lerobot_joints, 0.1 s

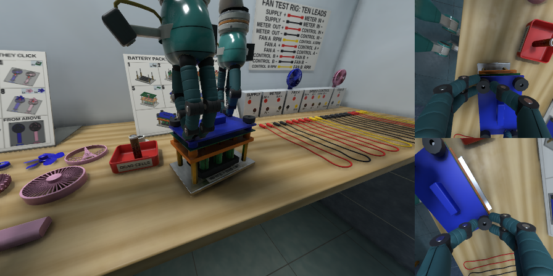R joints 101 48 -68 90 -90 93 -117, 526 -95 126, 0 0 -100, 100 1 0, 17, tips 0 -18 146, 12 16 146, -12 16 146. L joints 103 37 -68 108 -90 94 116, 403 -4 126, 0 0 -100, 92 40 0, 17, tips 0 18 145, 12 -14 146, -12 -17 146. Torso joints 433. Head -6 25. Camera 195 -10 202, 90 -9 -42, -10 -99 0
{"right_j1.pos": 100.5, "right_j2.pos": 47.6, "right_j3.pos": -67.7, "right_j4.pos": 90.1, "right_j5.pos": -89.9, "right_j6.pos": 93.2, "right_j7.pos": -116.6, "right_grip.pos": 13, "right_thumb_x.pos": 0.0, "right_thumb_y.pos": -17.9, "right_thumb_z.pos": 145.6, "right_index_x.pos": 11.5, "right_index_y.pos": 16.4, "right_index_z.pos": 146.4, "right_middle_x.pos": -11.5, "right_middle_y.pos": 15.6, "right_middle_z.pos": 146.0, "left_j1.pos": 103.3, "left_j2.pos": 37.4, "left_j3.pos": -68.3, "left_j4.pos": 107.9, "left_j5.pos": -89.6, "left_j6.pos": 94.3, "left_j7.pos": 115.7, "left_grip.pos": 13, "left_thumb_x.pos": 0.0, "left_thumb_y.pos": 18.3, "left_thumb_z.pos": 145.1, "left_index_x.pos": 11.5, "left_index_y.pos": -14.5, "left_index_z.pos": 146.2, "left_middle_x.pos": -11.5, "left_middle_y.pos": -16.7, "left_middle_z.pos": 146.5, "t1.pos": 433.2, "pan.pos": -5.9, "tilt.pos": 25.0}

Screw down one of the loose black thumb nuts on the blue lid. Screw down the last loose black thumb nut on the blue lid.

{"right_j1.pos": 100.5, "right_j2.pos": 47.6, "right_j3.pos": -67.5, "right_j4.pos": 90.2, "right_j5.pos": -90.0, "right_j6.pos": 93.4, "right_j7.pos": -98.0, "right_grip.pos": 1, "right_thumb_x.pos": 0.0, "right_thumb_y.pos": -6.4, "right_thumb_z.pos": 140.9, "right_index_x.pos": 11.5, "right_index_y.pos": 8.1, "right_index_z.pos": 143.4, "right_middle_x.pos": -11.5, "right_middle_y.pos": 10.4, "right_middle_z.pos": 144.2, "left_j1.pos": 103.2, "left_j2.pos": 37.1, "left_j3.pos": -68.2, "left_j4.pos": 107.7, "left_j5.pos": -89.6, "left_j6.pos": 94.4, "left_j7.pos": 97.1, "left_grip.pos": 1, "left_thumb_x.pos": 0.0, "left_thumb_y.pos": 10.9, "left_thumb_z.pos": 142.3, "left_index_x.pos": 11.5, "left_index_y.pos": -10.5, "left_index_z.pos": 145.0, "left_middle_x.pos": -11.5, "left_middle_y.pos": -9.8, "left_middle_z.pos": 143.9, "t1.pos": 433.4, "pan.pos": -5.9, "tilt.pos": 25.0}
